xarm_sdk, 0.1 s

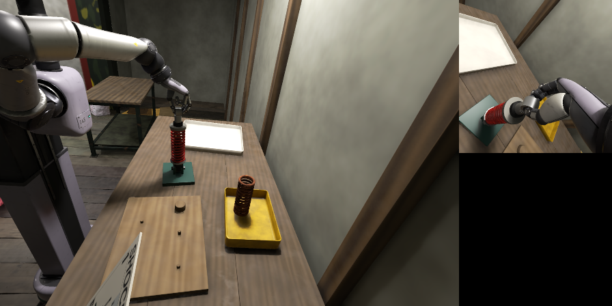R 463 -42 274, -2 0 -100, 97 23 -2, 11, tips 11 28 104, 20 50 105, 6 52 105, -8 34 50. Base. Camera 572 -757 539, 10 86 -50, 99 -5 12
arm.set_servo_cartesian([462.9, -41.8, 274.4, -178.9, -0.3, 103.6])
arm.set_gripper_position(112)
arm.move_thumb(11.1, 28.3, 103.6)
arm.move_index(20.4, 50.5, 104.8)
arm.move_middle(6.0, 52.4, 104.8)
arm.move_ring(-8.0, 34.2, 50.0)
base.move(0.0, 0.0, 0.0)

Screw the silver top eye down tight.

arm.set_servo_cartesian([463.4, -42.0, 275.7, -179.8, 0.0, 66.6])
arm.set_gripper_position(0)
arm.move_thumb(14.5, 45.2, 97.6)
arm.move_index(18.5, 40.3, 101.0)
arm.move_middle(4.4, 41.6, 100.2)
arm.move_ring(-8.1, 34.2, 49.2)
base.move(-0.1, 0.1, 0.0)
